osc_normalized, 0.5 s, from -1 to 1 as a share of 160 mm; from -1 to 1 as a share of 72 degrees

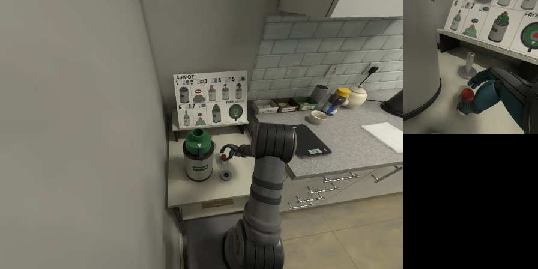R 475 -37 837, -3 54 -84, 100 8 2, 44, tips 13 12 105, 18 69 106, 4 70 105. Base. Camera 20 148 1480, 70 -9 -71, -13 -99 0

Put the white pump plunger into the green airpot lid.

[0.000, 0.000, 0.000, 0.000, 0.000, 0.000, 0.19, 0.002, 0.059, -0.002, -0.003, -0.059, -0.006, 0.000, -0.051, -0.003, 0.000, 0.000, 0.000]
